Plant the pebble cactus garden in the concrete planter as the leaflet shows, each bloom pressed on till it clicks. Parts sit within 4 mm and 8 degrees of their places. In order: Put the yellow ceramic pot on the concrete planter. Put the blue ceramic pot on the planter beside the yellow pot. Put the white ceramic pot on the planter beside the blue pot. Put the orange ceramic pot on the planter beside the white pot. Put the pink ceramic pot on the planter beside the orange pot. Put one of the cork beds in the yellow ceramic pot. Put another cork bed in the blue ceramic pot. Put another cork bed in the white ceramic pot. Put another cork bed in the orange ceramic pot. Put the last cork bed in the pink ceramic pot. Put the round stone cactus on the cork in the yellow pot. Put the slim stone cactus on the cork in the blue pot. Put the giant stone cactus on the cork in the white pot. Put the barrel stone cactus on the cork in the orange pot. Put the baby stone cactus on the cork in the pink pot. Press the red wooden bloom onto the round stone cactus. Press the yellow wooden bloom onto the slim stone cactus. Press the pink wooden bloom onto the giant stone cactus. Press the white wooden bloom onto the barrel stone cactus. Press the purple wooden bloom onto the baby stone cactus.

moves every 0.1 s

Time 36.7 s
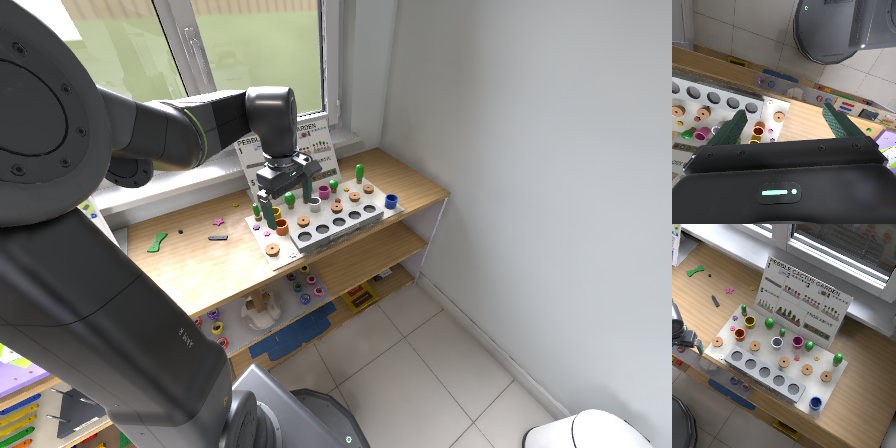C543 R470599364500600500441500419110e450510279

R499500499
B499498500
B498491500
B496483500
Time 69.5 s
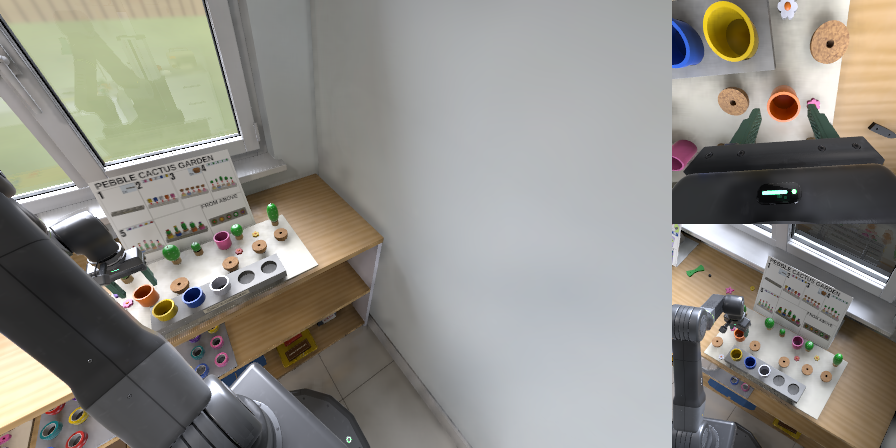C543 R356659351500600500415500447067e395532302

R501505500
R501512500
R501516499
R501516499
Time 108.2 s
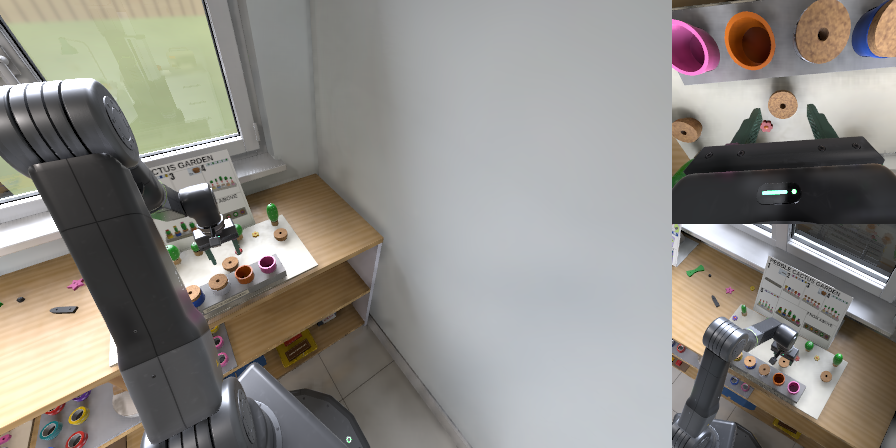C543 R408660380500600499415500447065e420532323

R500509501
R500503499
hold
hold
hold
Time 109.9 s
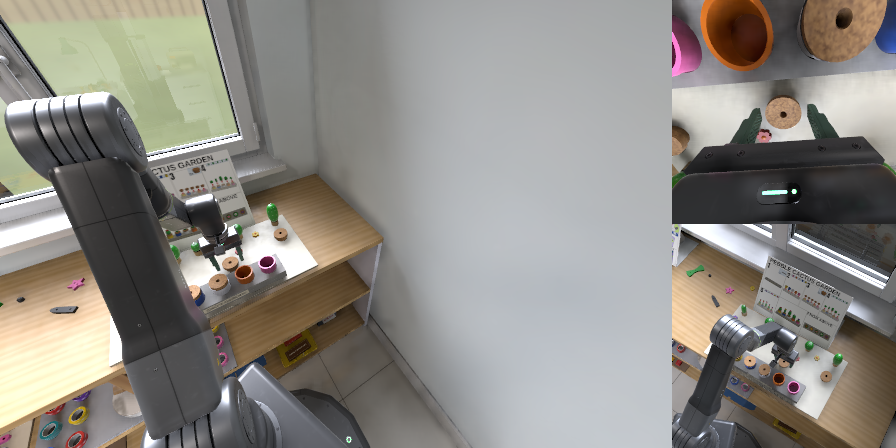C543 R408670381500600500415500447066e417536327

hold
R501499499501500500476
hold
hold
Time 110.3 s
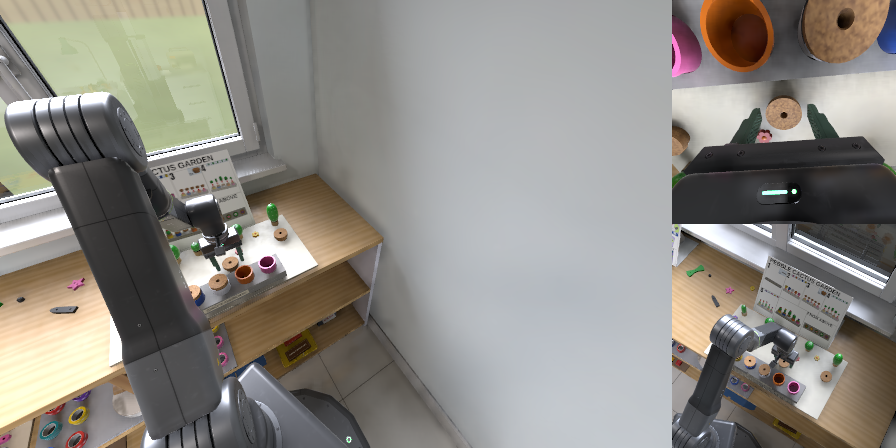C543 R408670381500600500415500447066e417536327

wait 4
R500499499500500500490
hold
hold
R500492498
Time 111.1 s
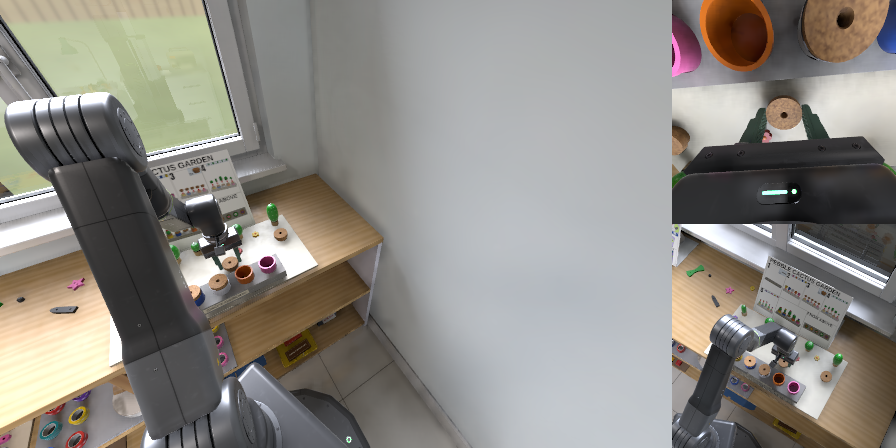C543 R408670381500600500415500447050e417536327

R501483498
R504470496
R507460493
R512461487
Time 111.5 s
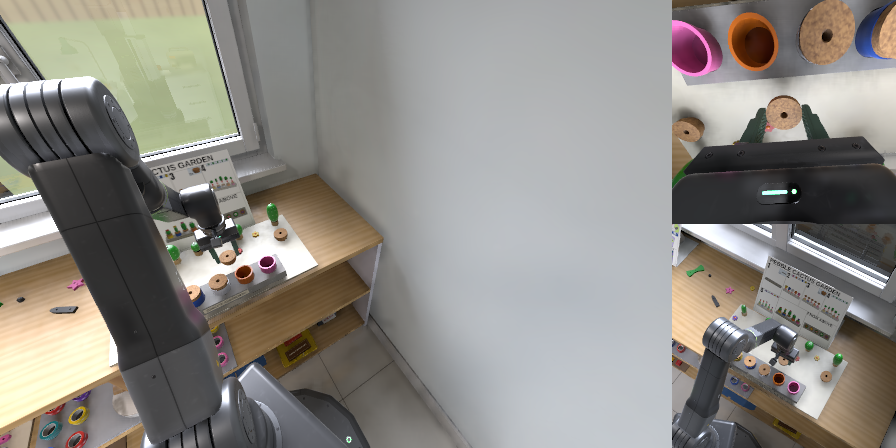C543 R409660380500600501415500447050e421529320

R518468482
R526480477
R530490473
R527501475
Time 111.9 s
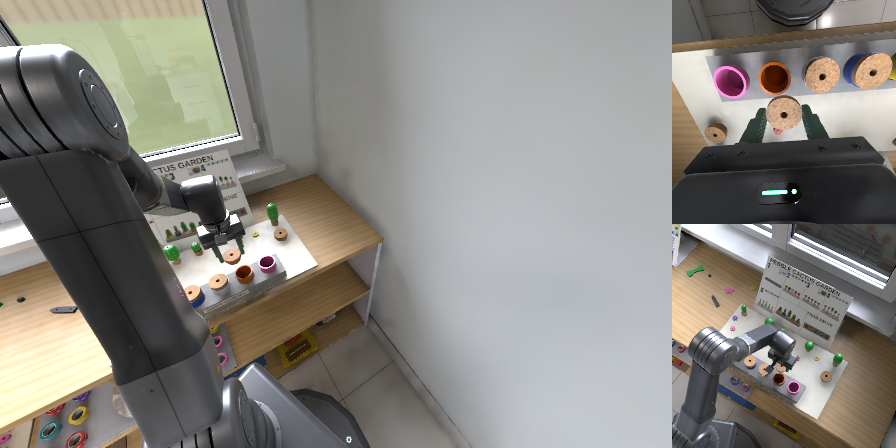C543 R420649371500600501415500447050e429521309

R521508481
R512511489
R505510495
R501506498
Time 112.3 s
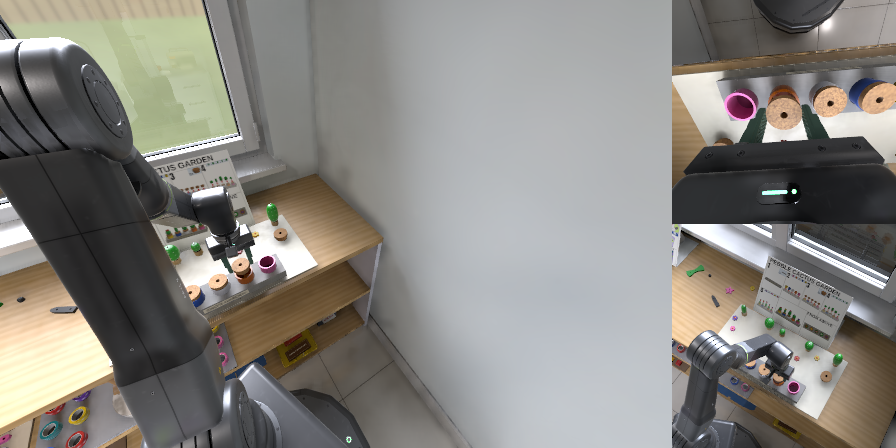C543 R426653366500600500415500447050e431521309

hold
hold
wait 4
R500500500
hold
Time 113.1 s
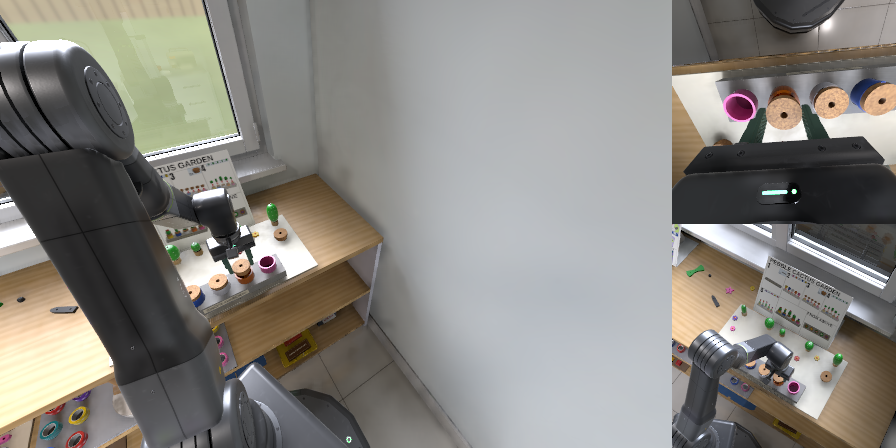C543 R426653366500600500415500447050e431521309

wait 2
R500500499
R500502499
R500504499
R500504499
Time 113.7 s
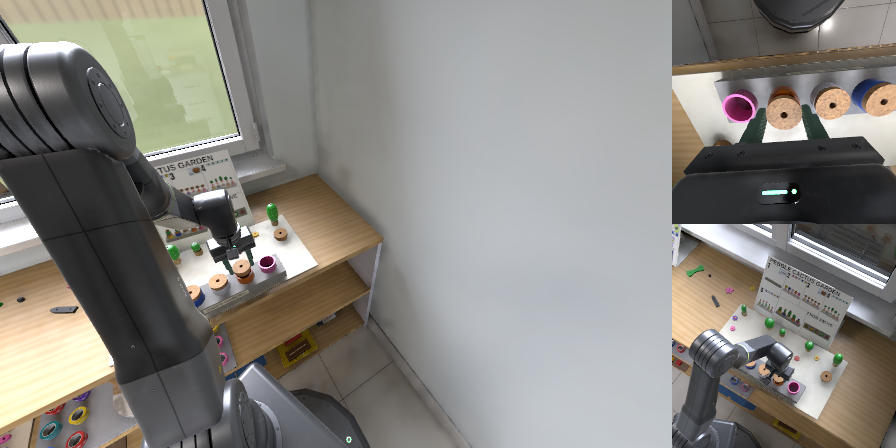C543 R426654366500600500415500447050e430522310

R500505498
R500505498
R500505499
R500505499
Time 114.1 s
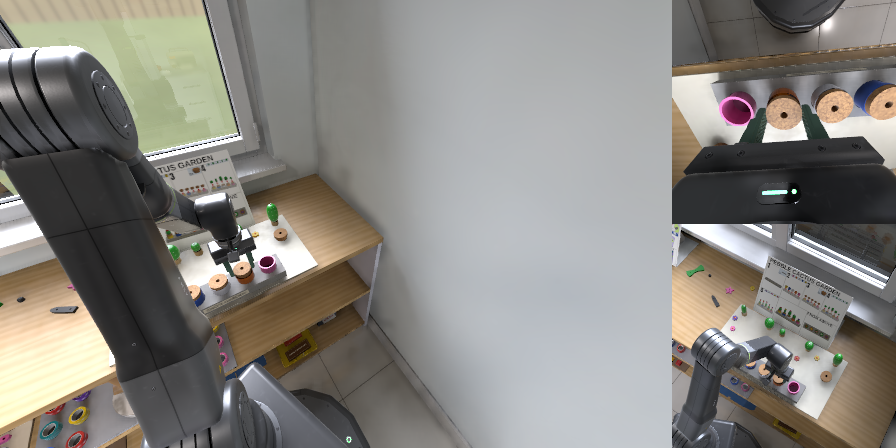C543 R426657366500600500415500447050e430523312

R500505499
R500503499
hold
hold
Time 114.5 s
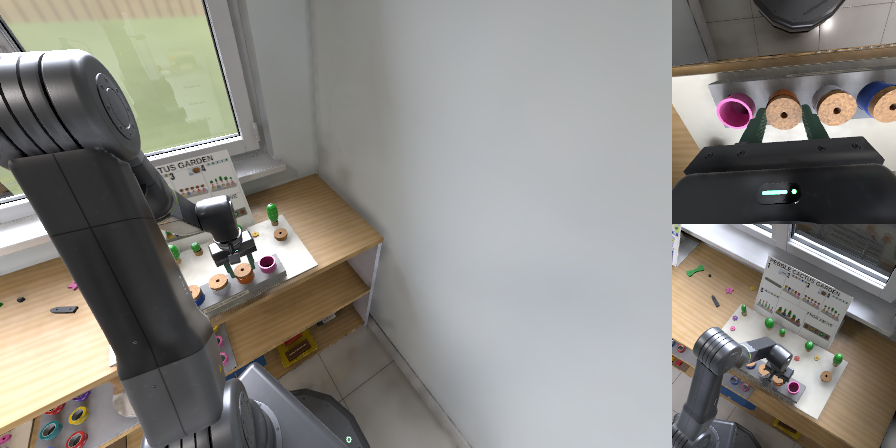C543 R426658366500600500415500447050e429523313

R500500499500501500515
R500500499500501500510
hold
hold
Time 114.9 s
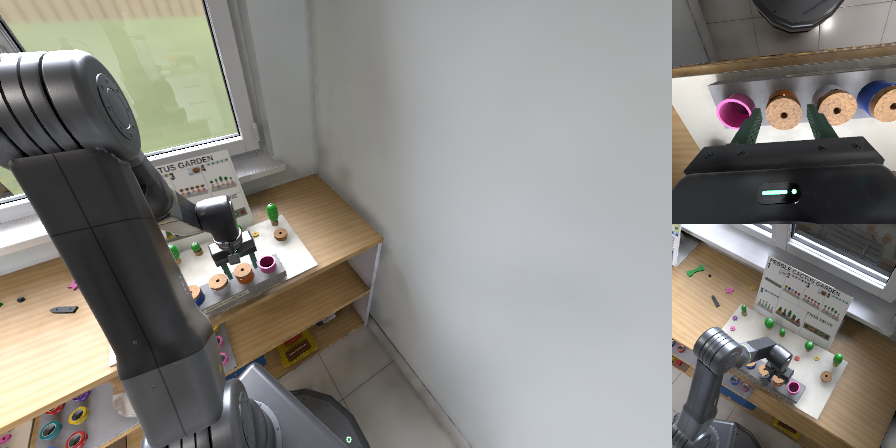C543 R426659366500600500415500447065e429523313

R500497499
R500490499
R501484501
R503484506
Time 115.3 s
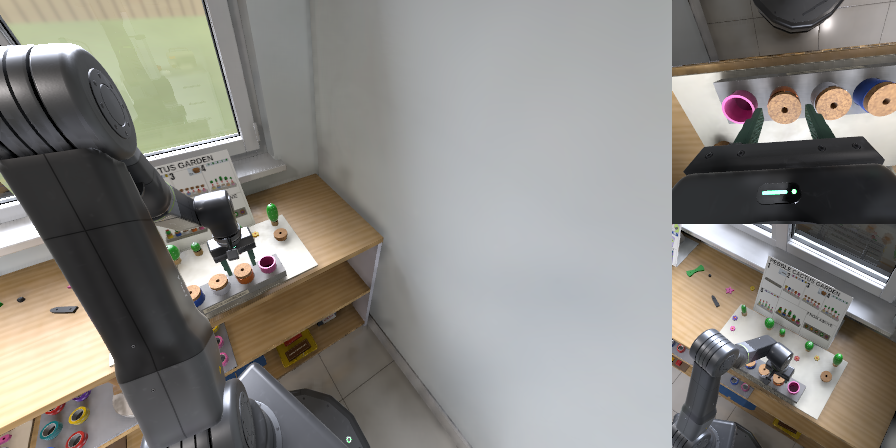C543 R426654366500600500415500447060e430522311

R506488516
R511495530
R515501540500499500506
R517505545
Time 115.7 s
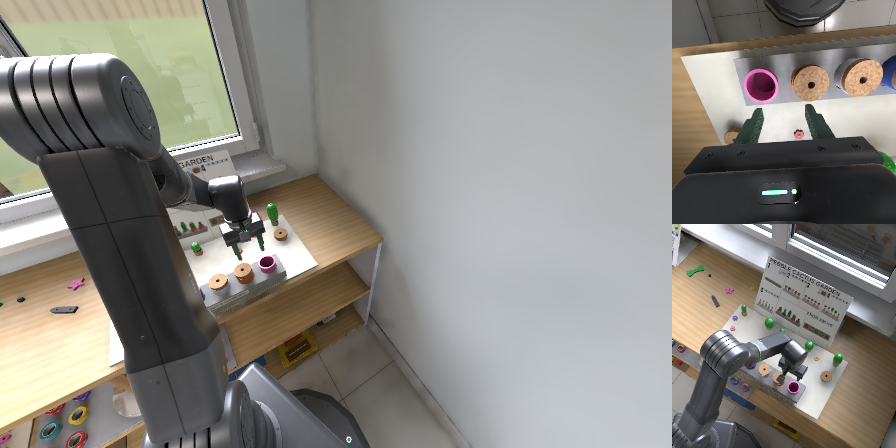C543 R431653380500600500415500447060e433524316

R518506546500500500500
R518506546
R517507546
R517509545
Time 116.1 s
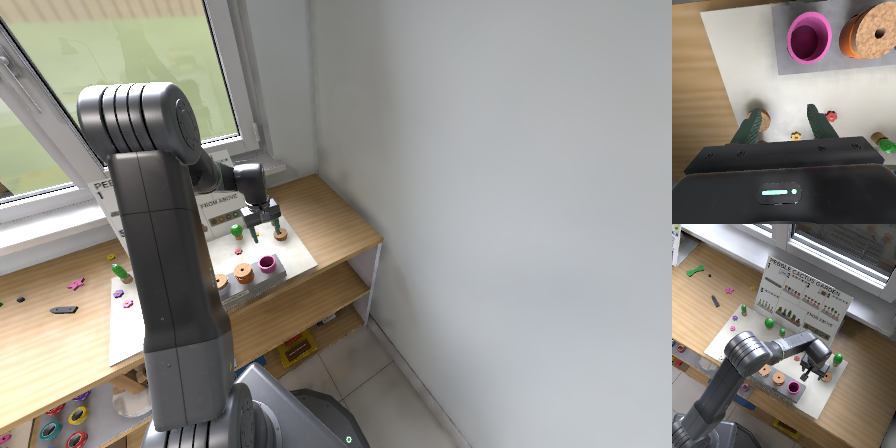C543 R438655399500600499415499447066e435534331

R516512542
R513514534
R510514524
R505512513
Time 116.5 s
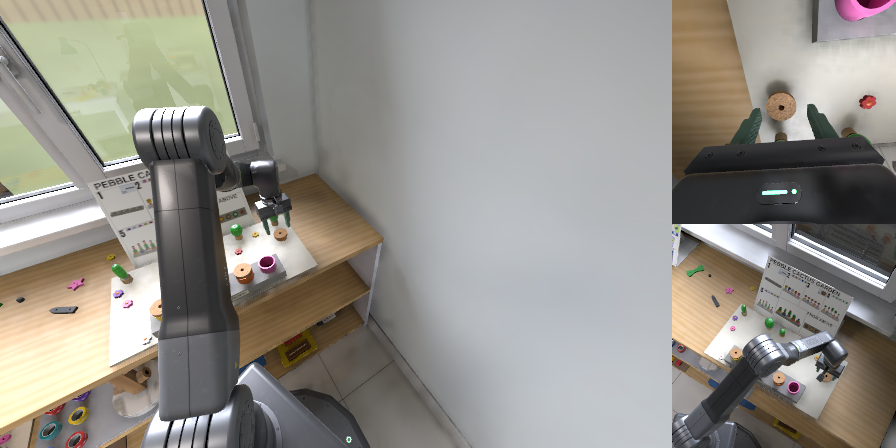C543 R444662415500600499415500447066e438545342

R502508505
hold
R500500499
R500499499
hold
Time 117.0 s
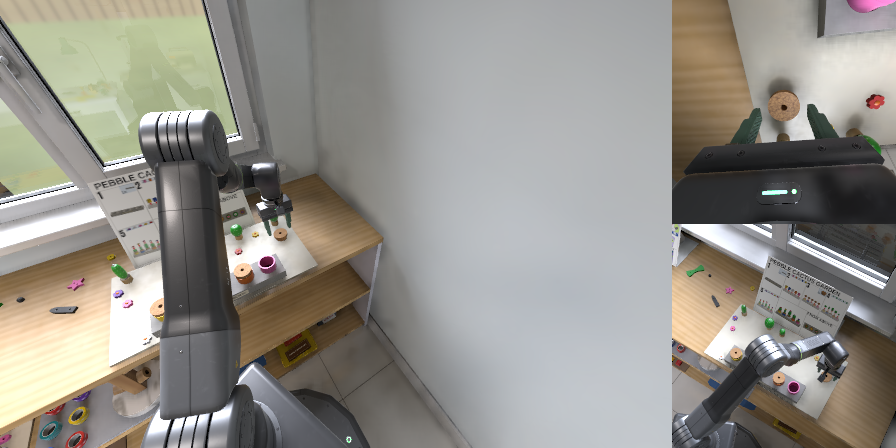C543 R444664416500600500415500447066e438547344

R500502499
R500508499
R500513499
R500512498
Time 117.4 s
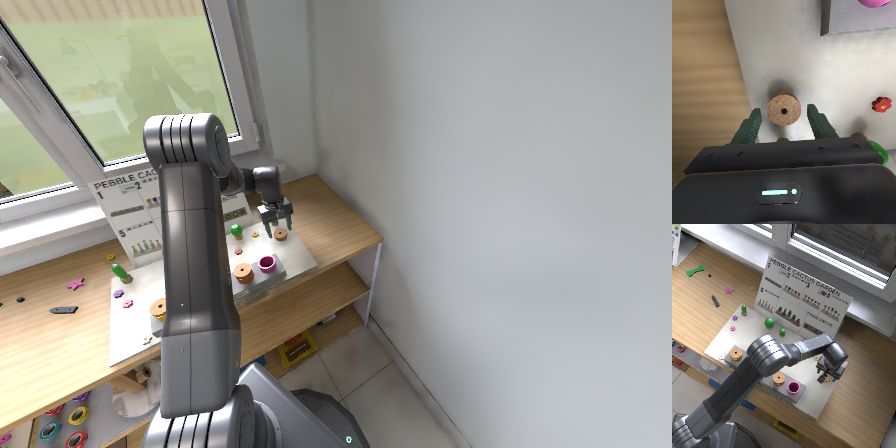C543 R444668416500600500415500447066e438548346

R501508498
hold
R500500499
R500499499500500500476
hold
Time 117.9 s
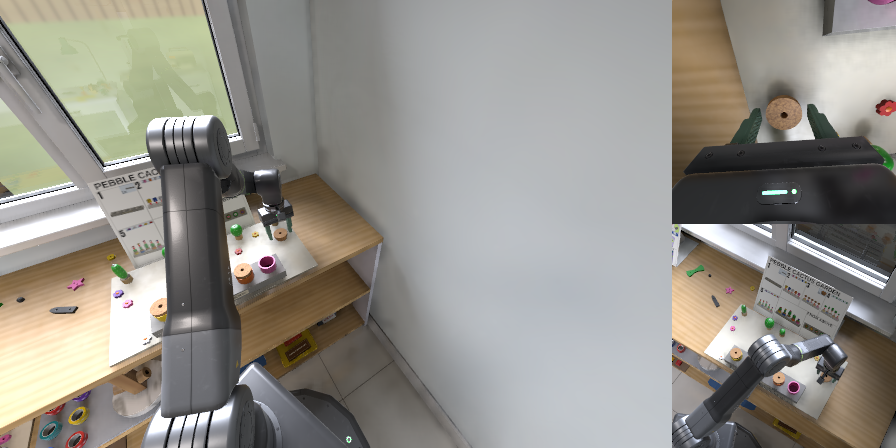C543 R444670416500600500415500447066e438550347

hold
hold
hold
hold
hold
R500499499500500500490
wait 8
R500498498
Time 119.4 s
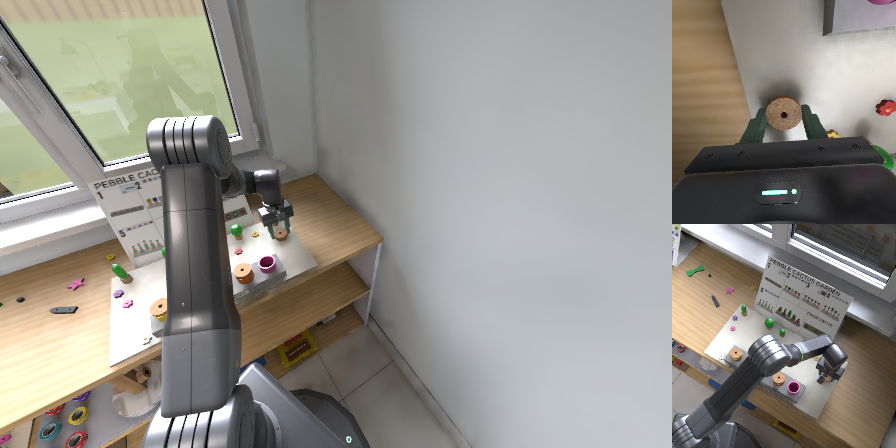C543 R444670416500600500415500447049e438550347

hold
hold
hold
R500491498
R500480495
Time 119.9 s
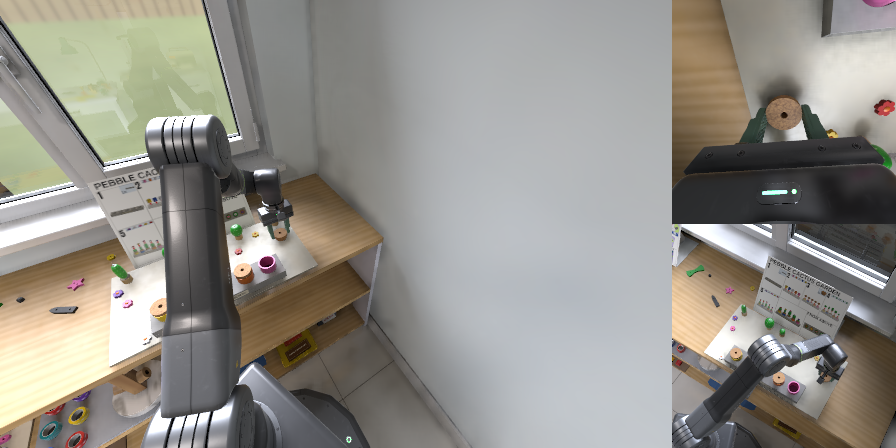C543 R444668415500600500415500447049e438549346

R499470485
R498466473
R498469460
R497475451500500500500
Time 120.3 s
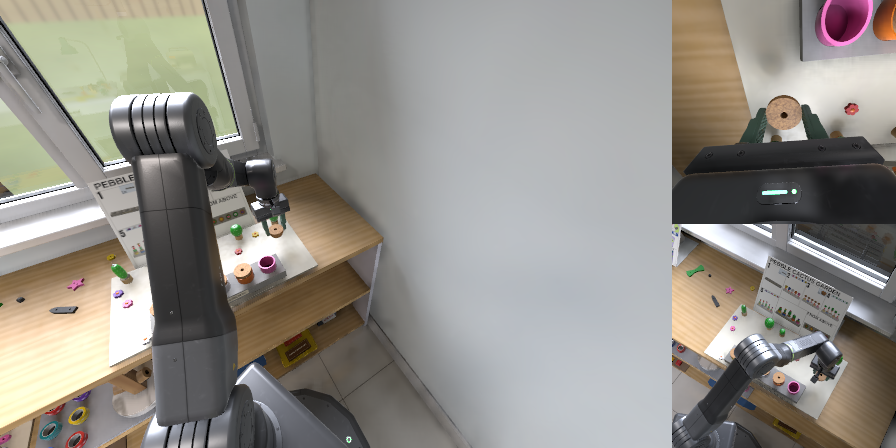C543 R444657407500600500415500447049e438536334

R496482446
R496488445
R497495451
R497501460
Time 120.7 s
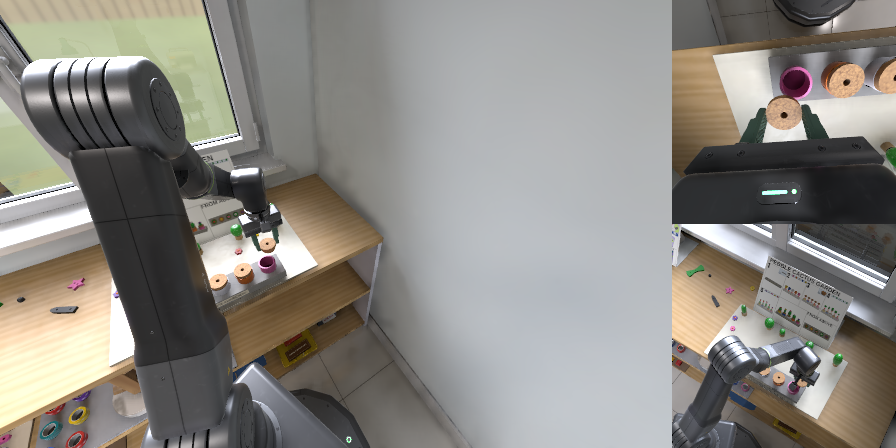C543 R442650385500600501415500447049e438525318

R498506474
R499509487
R499506495
hold
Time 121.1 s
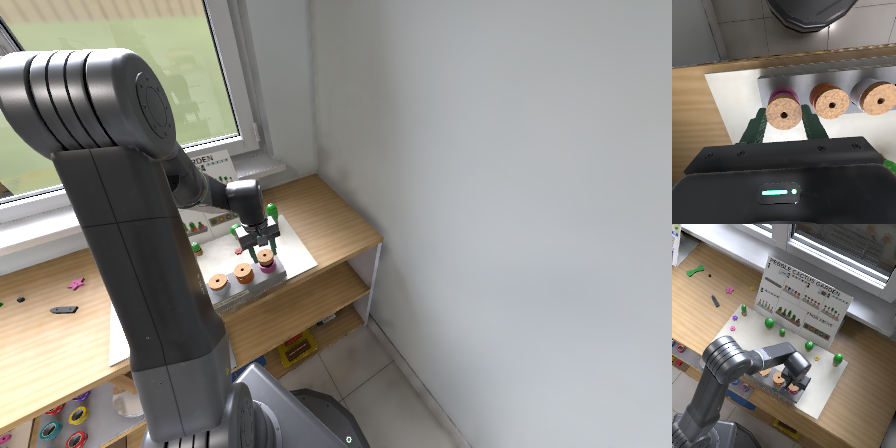C543 R442653375500600500415500447049e438523316

hold
hold
R500501499
R500503499
R500504499
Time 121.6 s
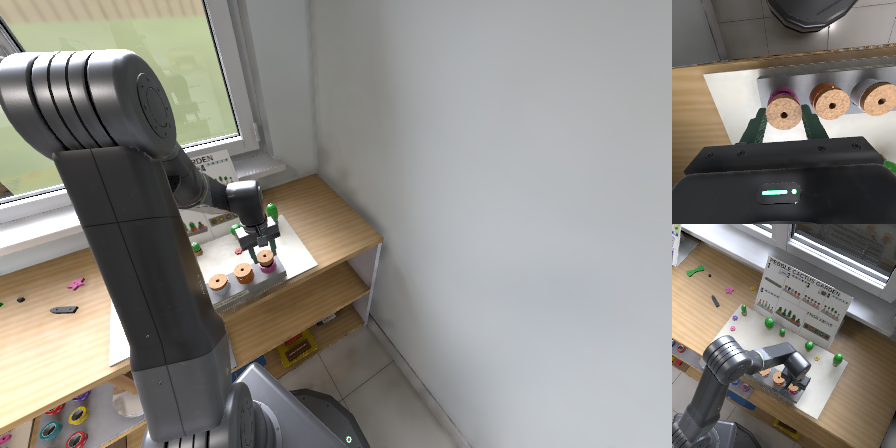C543 R441654375500600500415500447049e438524316

R500504499
R500505499
R500505499
R500505499
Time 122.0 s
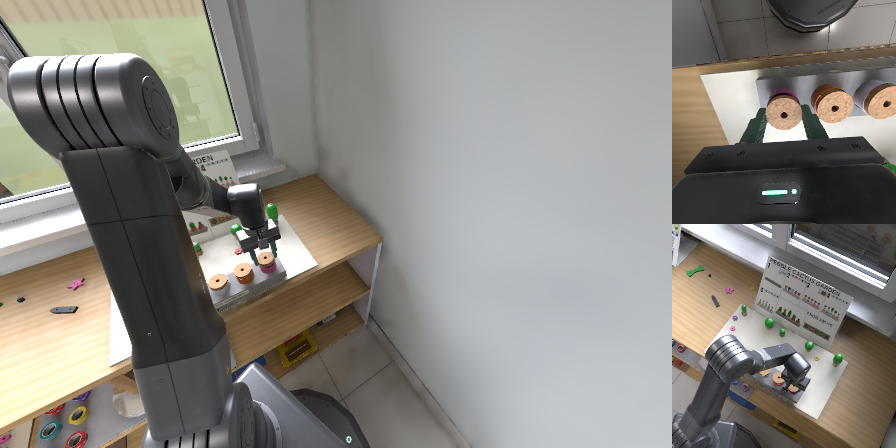C543 R441656375500600500415500447049e437525318

R500505499
R500505499
hold
hold
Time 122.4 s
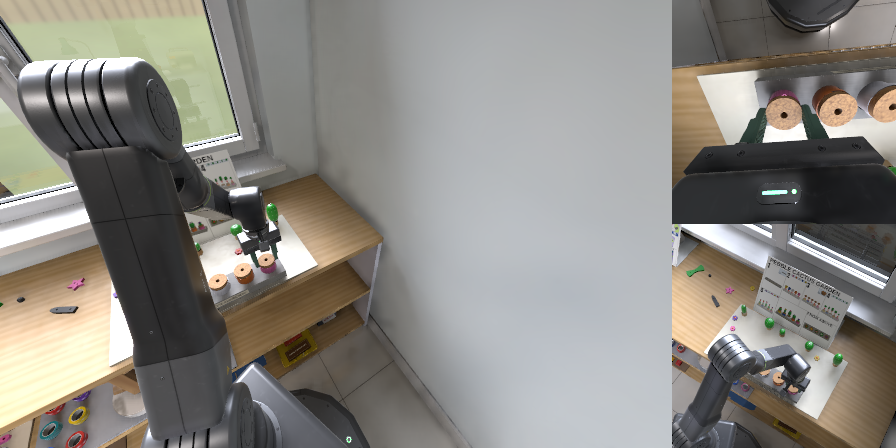C543 R441658375500600500415500447049e437526320

hold
R500500499500500500514
R500500499500500500511
hold
hold
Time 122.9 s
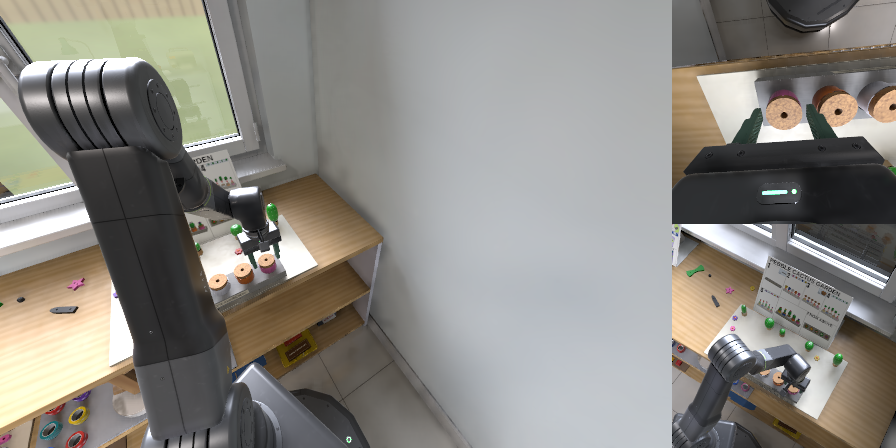C543 R442658375500600500415500447063e437526320

hold
hold
R500496499
R500490499
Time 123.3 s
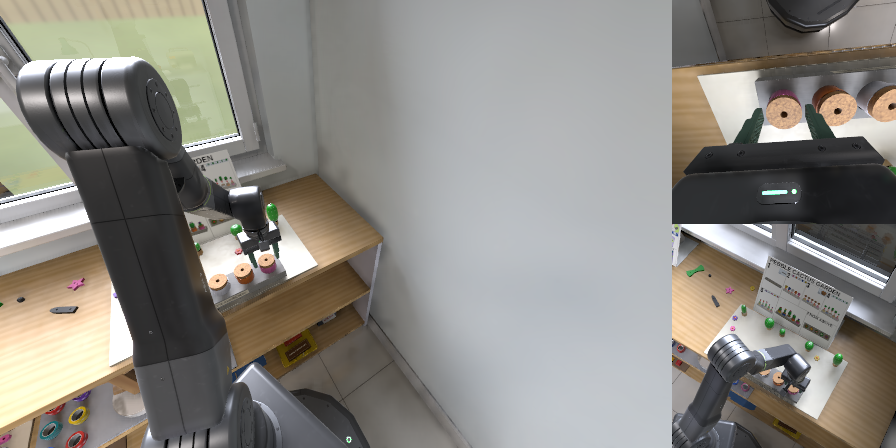C543 R442657375500600500415500447060e437526319

R498484501
R495483504
R488485512
R478489523
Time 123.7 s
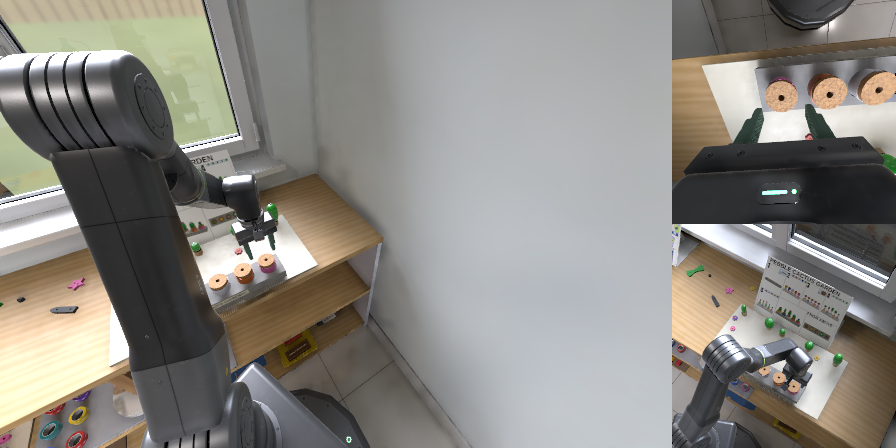C543 R438651379500600500415500447060e437524316

R471493531500500500497
R467495535500500500507
R466496536
R466496537
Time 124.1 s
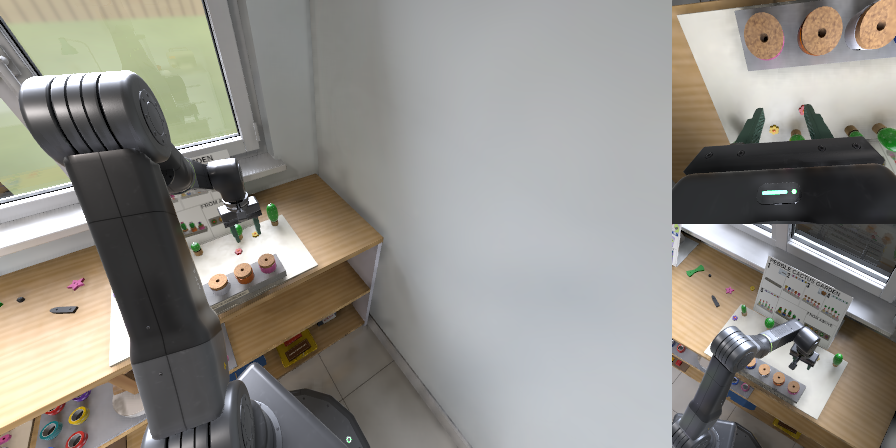C543 R423649395500600499415500447057e430530324

R466497537
R466499536
R468503534
R473507529
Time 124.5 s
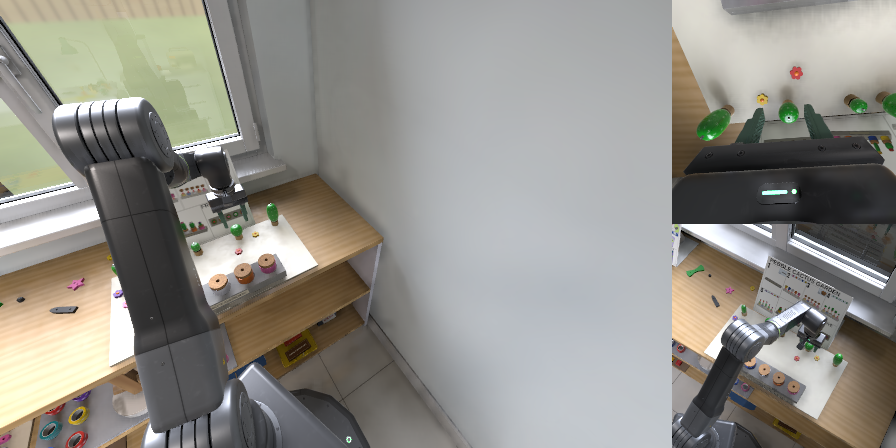C543 R409650411500600499415500447057e422539333

R480509521
R489509511
R496507504
R500503500
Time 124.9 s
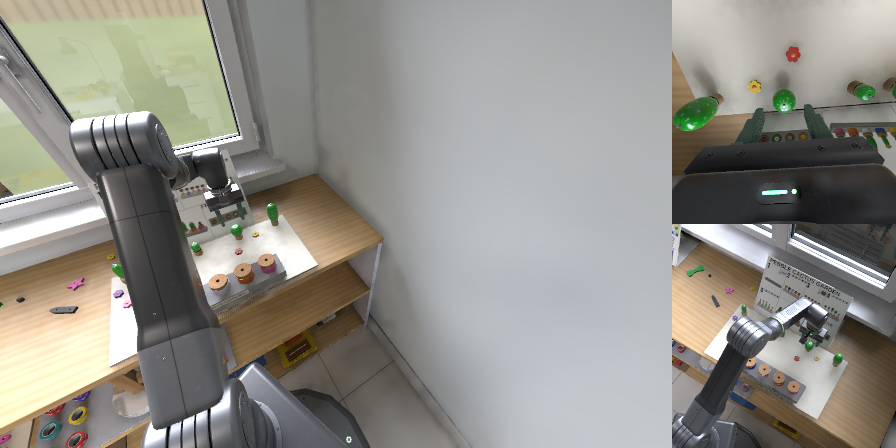C543 R405654416500600500415500447057e419546338

hold
hold
R500508498
R500518498
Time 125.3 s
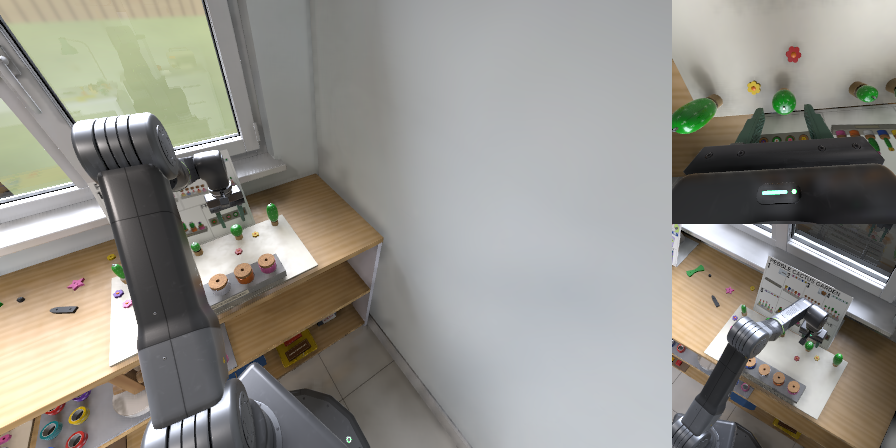C543 R405656416500600500415500447057e419546339

R500524498
R500523498
R500517498
R500509499
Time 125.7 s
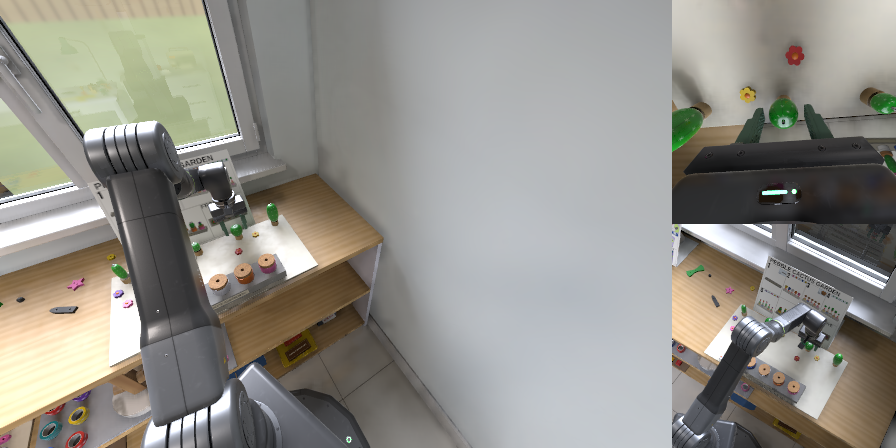C543 R405665415500600500415500447057e417551342

R500504499
hold
hold
R501498499501500500476
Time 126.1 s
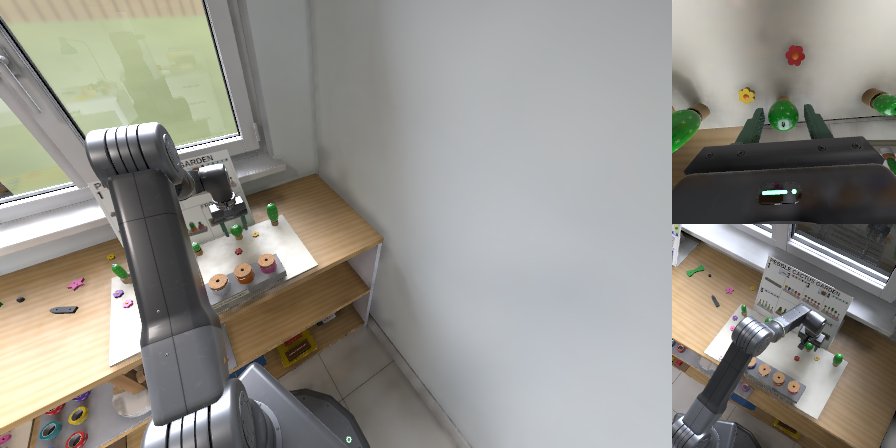C543 R405666416500600500415500447057e417551343

hold
R500499499500500500500
hold
hold
hold
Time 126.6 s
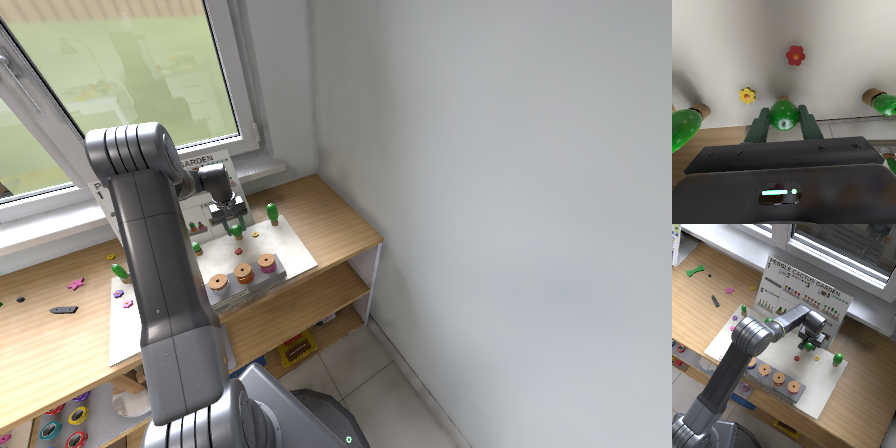C543 R405666416500600500415500447041e417551343

R500492499
R500484499500500500490
R500474498
R500470496
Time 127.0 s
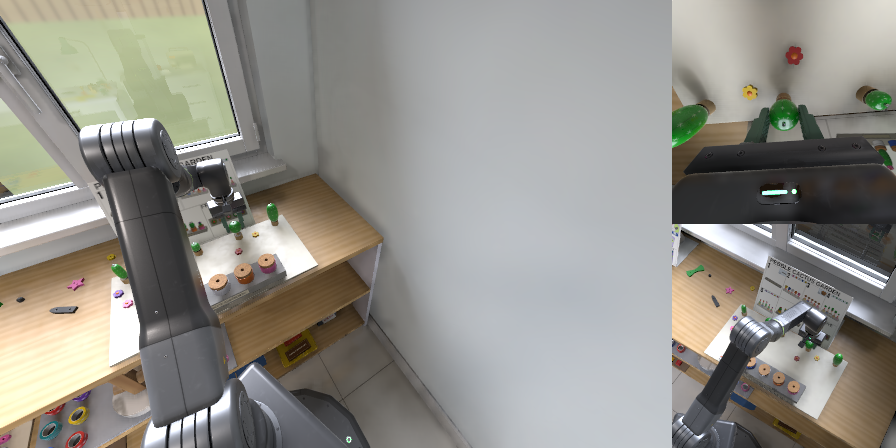C543 R405660415500600500415500447041e418548340

R497471488
R493476476
R488481463
R485485455
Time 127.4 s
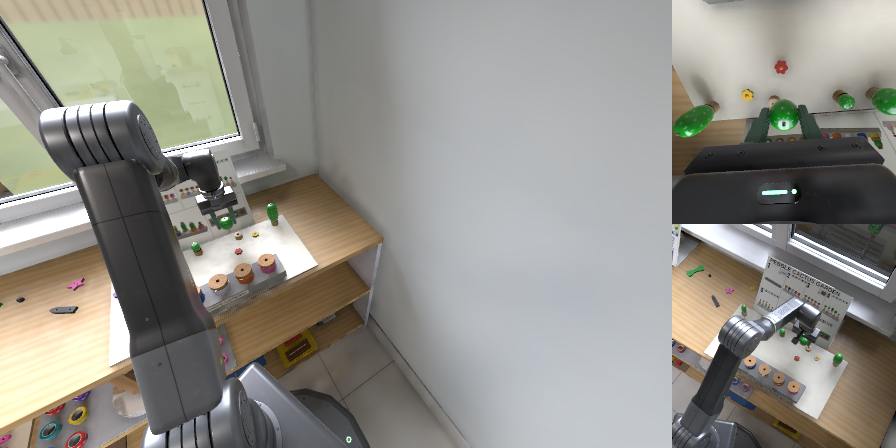C543 R403650408500600500415500447041e418539331

R485488451
R485490450
R484492449
R484493449
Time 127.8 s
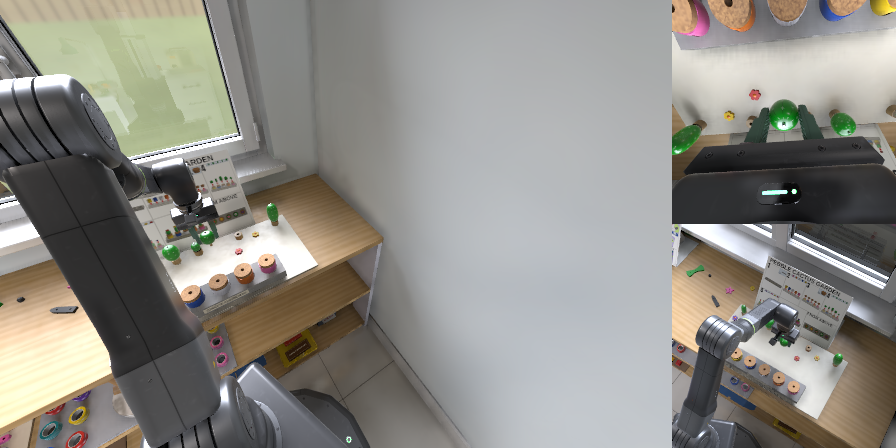C543 R395646385500600501415501447041e417528316

R484494450
R484494450
R484495449
R485496449
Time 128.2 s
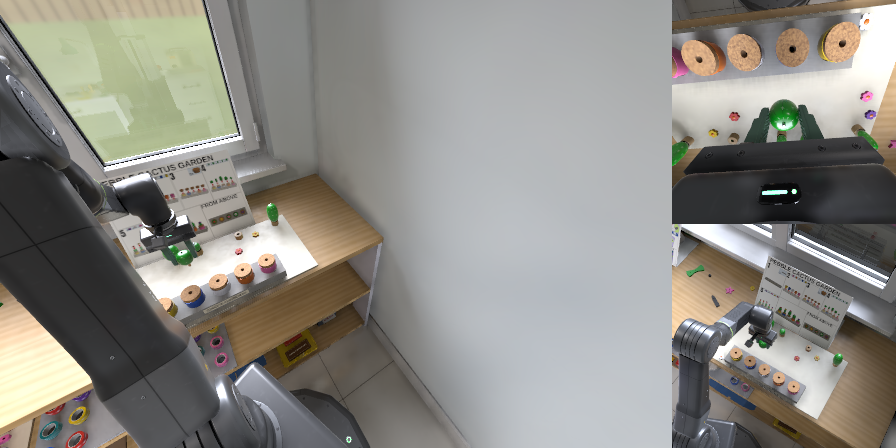C543 R387644363500600501415501447041e417522302

R485497450
R485499451
R487503456
R489506465
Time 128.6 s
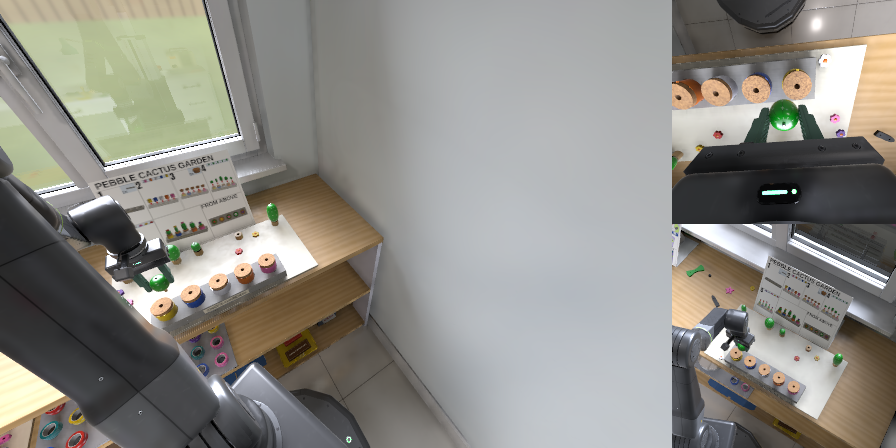C543 R381644342500600501415501447041e417518290

R493508478
R497508490
R500505496
hold
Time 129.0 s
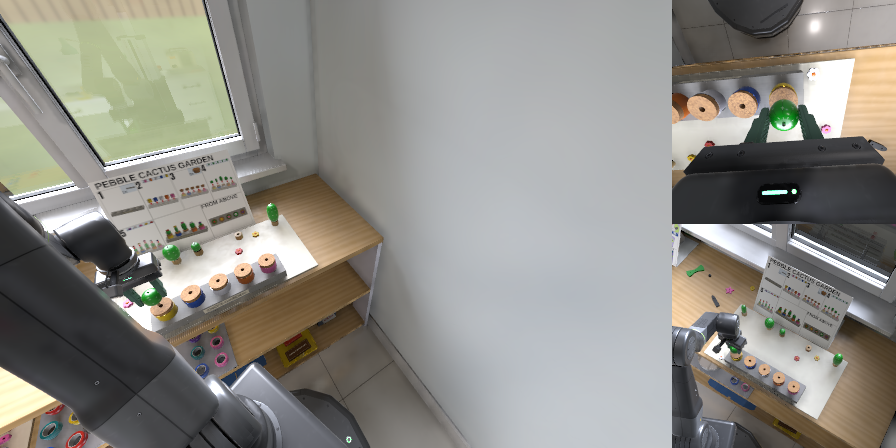C543 R379647336500600500415500447041e416518289

hold
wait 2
R500500500
R500500501
hold
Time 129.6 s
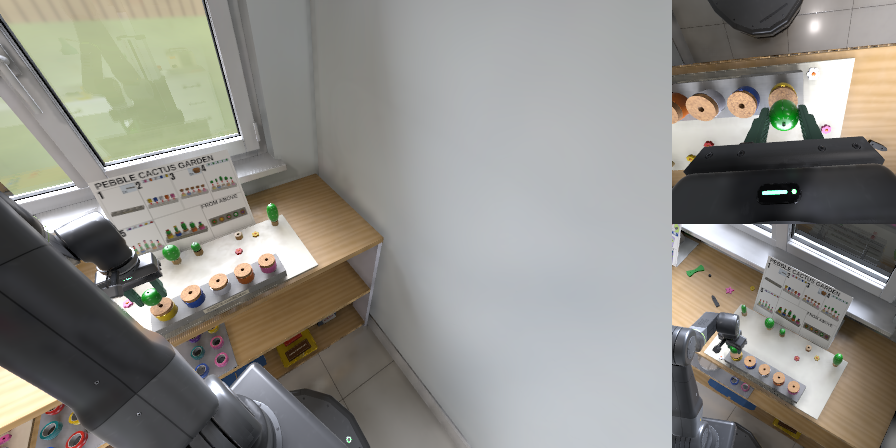C543 R379647336500600500415500447041e415518289

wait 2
R501500499
R502502499
R502504499
R501505500
